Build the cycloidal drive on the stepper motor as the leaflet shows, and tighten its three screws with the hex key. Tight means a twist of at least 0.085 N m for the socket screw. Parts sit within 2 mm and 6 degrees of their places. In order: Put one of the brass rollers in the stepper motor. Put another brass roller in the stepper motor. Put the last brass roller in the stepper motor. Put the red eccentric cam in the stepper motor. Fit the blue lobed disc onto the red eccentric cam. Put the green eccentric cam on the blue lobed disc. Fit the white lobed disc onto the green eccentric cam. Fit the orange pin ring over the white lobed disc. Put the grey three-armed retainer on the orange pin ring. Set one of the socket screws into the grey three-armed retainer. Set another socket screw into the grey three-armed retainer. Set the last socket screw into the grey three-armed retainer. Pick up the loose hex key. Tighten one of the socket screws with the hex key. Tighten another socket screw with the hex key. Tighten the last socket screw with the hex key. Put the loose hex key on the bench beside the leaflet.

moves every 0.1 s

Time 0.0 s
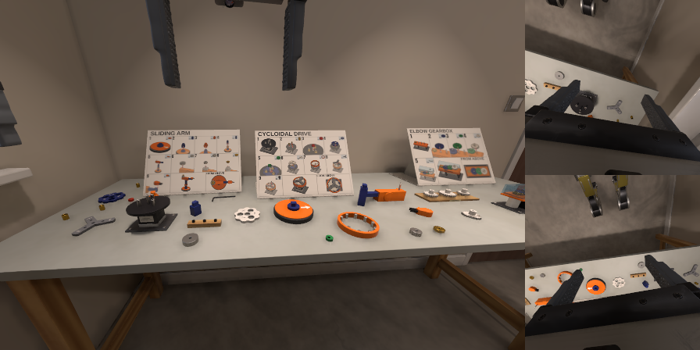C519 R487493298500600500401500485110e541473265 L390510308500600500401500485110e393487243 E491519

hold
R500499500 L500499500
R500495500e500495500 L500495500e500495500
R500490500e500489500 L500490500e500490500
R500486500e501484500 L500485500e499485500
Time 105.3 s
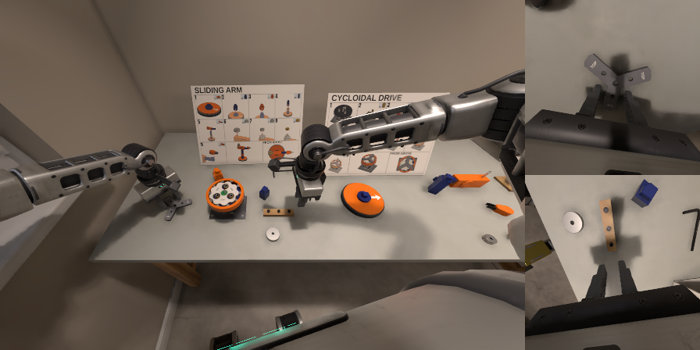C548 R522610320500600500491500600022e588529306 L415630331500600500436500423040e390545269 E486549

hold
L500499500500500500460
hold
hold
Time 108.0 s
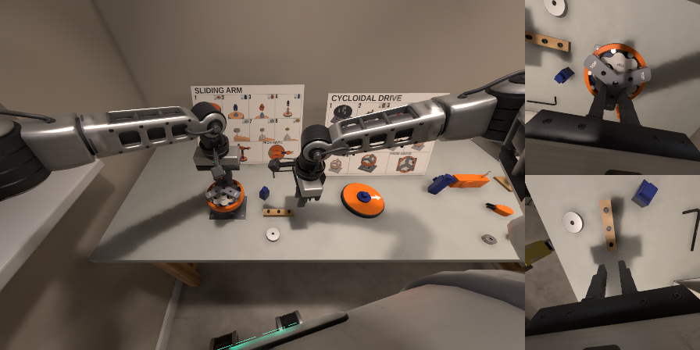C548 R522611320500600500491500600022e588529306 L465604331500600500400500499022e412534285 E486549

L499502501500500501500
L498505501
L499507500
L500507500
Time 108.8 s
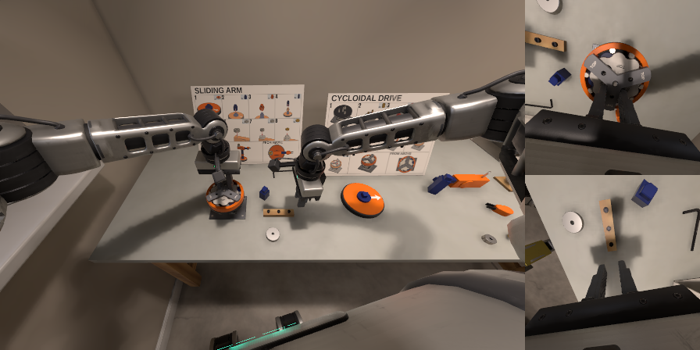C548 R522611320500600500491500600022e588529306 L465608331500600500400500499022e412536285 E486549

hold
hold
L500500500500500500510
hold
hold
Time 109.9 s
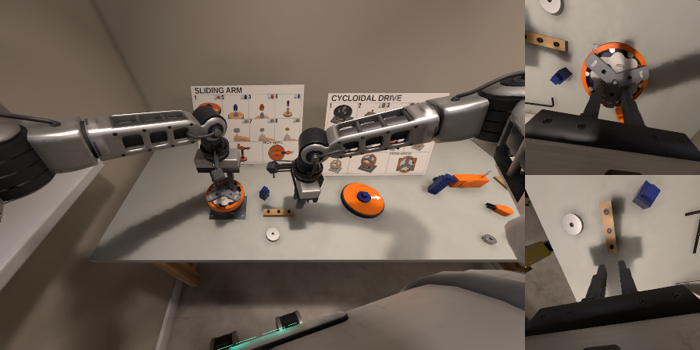C548 R521613320500600500491500600022e586530307 L465605331500600500400500499032e412534285 E486549

R488523501 L484480501500499500500
R489520500 L467488503500498500500
R492514500 L451498503
R496507500 L442503504500498500500
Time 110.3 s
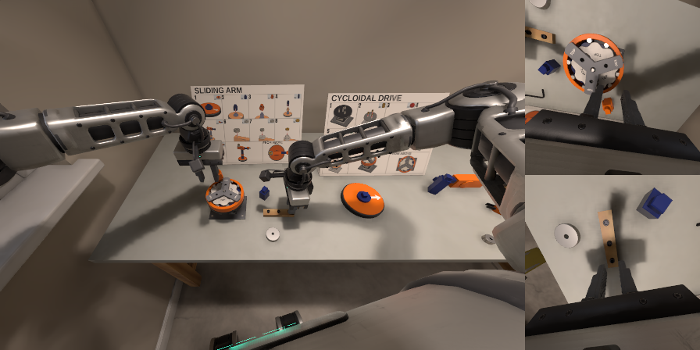C548 R516622320500600500491500600022e580535310 L451600332500600500400500498032e402531281 E486549

R499502501 L441504504500498500500
L441504504499498500500
R500500500 L441504504500498500500
L441504504500498500500
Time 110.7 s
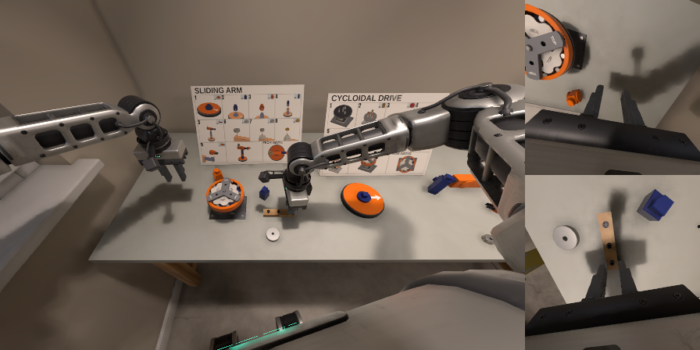C548 R516622320500600500491500600022e580535310 L425602334500600500400500495032e391532272 E486549

L443505504500498501500e486500487
L451509504500498501500e491501491
L462515503500498500500
L479518501
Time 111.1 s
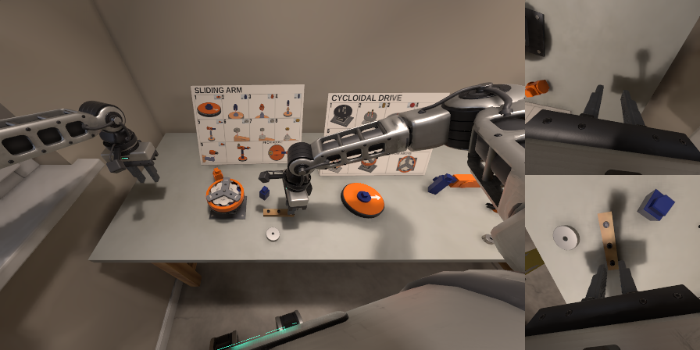C548 R516622320500600500491500600022e580535310 L405605336500600500400500492032e386533268 E486549

L494517500
L501510500
L500503501
hold
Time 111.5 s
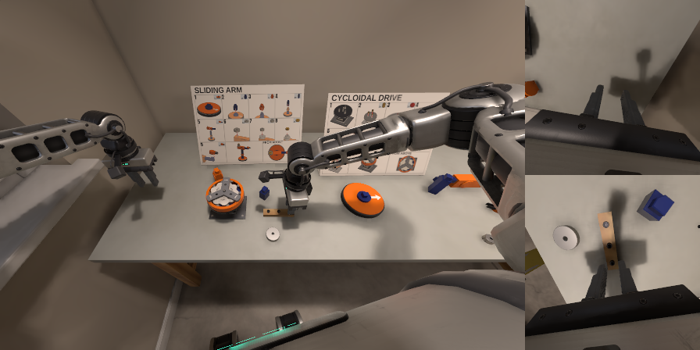C548 R516622320500600500491500600022e580535310 L402610336500600500400500491032e387535268 E486549

hold
R500505500 L501500500
R500509500500501500500
R500511500
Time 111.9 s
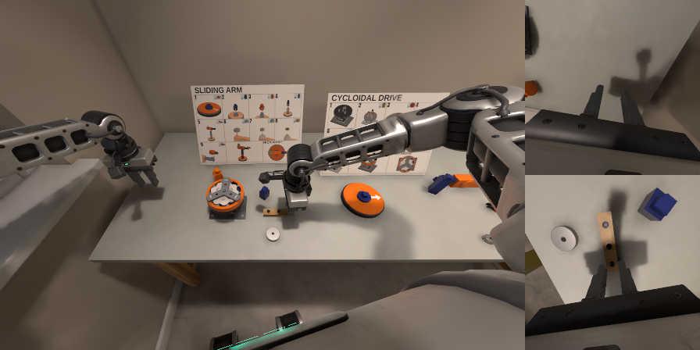C548 R516623320500600500492500600022e580536310 L402610336500600500400500491032e387535268 E486549

R500510499
hold
hold
R500500500
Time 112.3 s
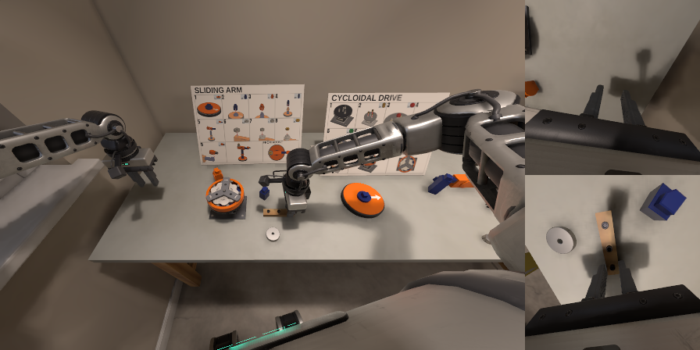C548 R516626320500600500492500600022e579538310 L402610336500600500400500491032e387535268 E486549

R500500500500500500478
hold
hold
hold
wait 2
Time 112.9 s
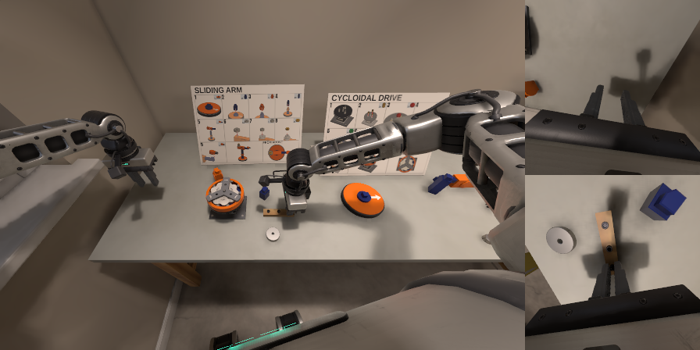C548 R516626320500600500492500600009e579538310 L402610336500600500400500491032e387535268 E486549

R500498500
R500495500
R500492501500499500500
R499490501500497500500
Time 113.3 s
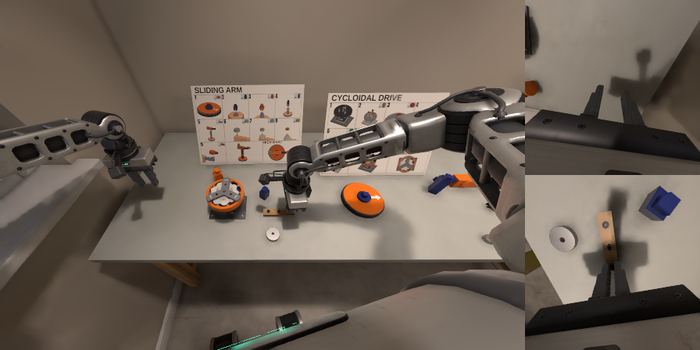C548 R516624320500600500491500600009e580537310 L402610336500600500400500491032e387535268 E486549

R499484500500489500500e501488501
R499477500500478500500e501483501
R496469501500465500500
R489466502499456500500
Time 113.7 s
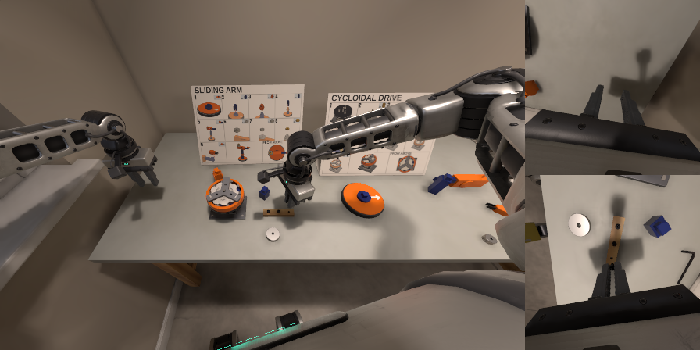C548 R515613321500600500452500588009e580530311 L402610336500600500400500491032e387535268 E486549

R476472506499452500500
R463480509500450500500
R456485511500449500500
R453487512500449500500e456492512
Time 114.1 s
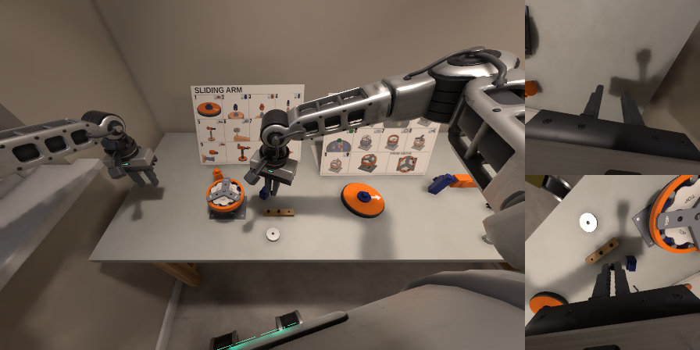C548 R498604325500600499405500531009e569526315 L402610336500600500400500491032e387535268 E486549

R452488512501450500500 Le500499500
R452487512501450500500 L500500500500499500500
R452487511500449501500
R454490511500449500500
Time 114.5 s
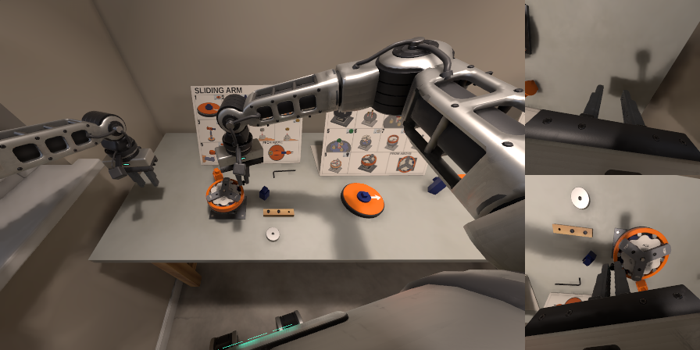C548 R477599330500600499410500457009e548524318 L402611336500600500400500490032e387535269 E486549

R458493511500450500500
R464499508500453501500
R479508505501464501500
R493515502501476500500
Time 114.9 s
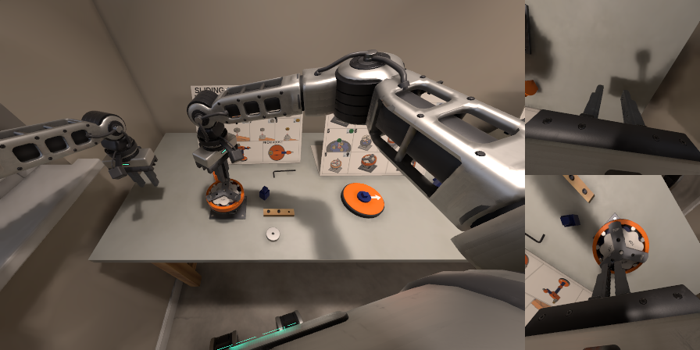C548 R465600333500600500451500413009e534527317 L402610336500600500400500490032e387535269 E486549

R500511501500487500500
R501504500
hold
hold
R500503500
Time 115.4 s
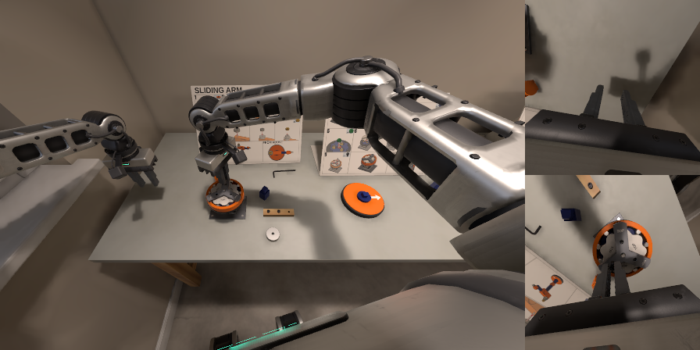C548 R465602333500600500457500410009e533529317 L402610336500600500400500491032e387535268 E486549

R500506499501500500500
R500508499
R500507500
R500504500
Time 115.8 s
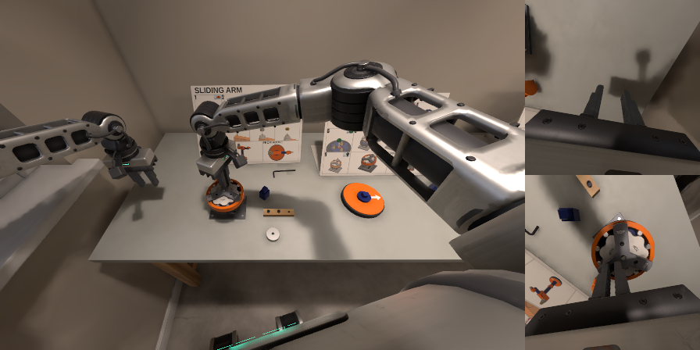C548 R465605333500600500457500410009e533530317 L402610336500600500400500490032e387535268 E486549

hold
hold
R500501500500523500500
R500501500500546500500
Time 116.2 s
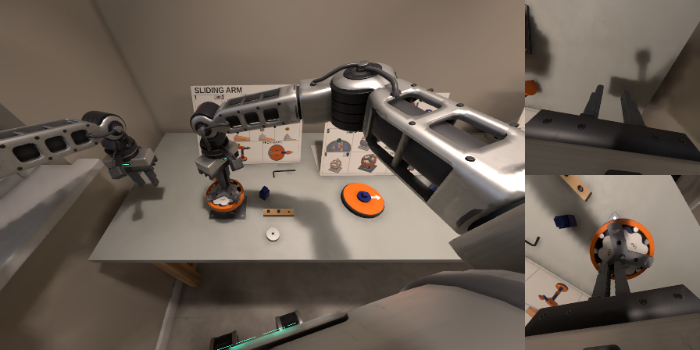C548 R465605333500600500437501422009e533530317 L402610336500600500400500490032e387535269 E486549

R500501500500554500500
R500501500500555501500
R500501500500555501500
R500501500500555500500
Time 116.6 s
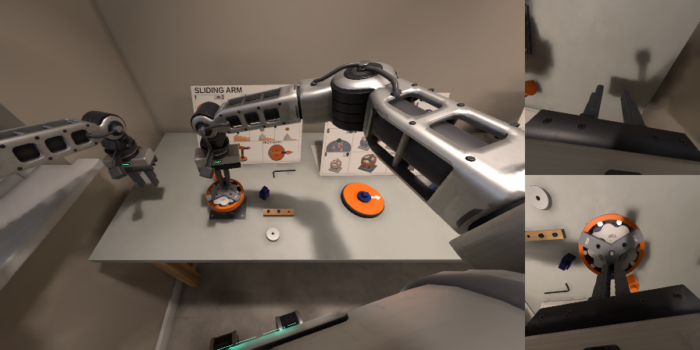C548 R465605333500600500400500493009e533530317 L402610336500600500400500490032e387535269 E486549

R500501500500555500500
R500501500500555500500
R499501500500555501500e499495500
R499501500500555501500
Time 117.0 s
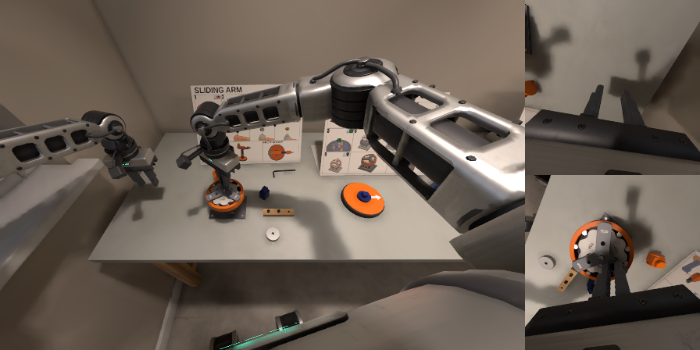C548 R465604333500600500428500569009e532529317 L402610336500600500400500491032e387535269 E486549

R499501500500555500500
R499501500500555500500
R499501500500555501500
R499501500500555501500
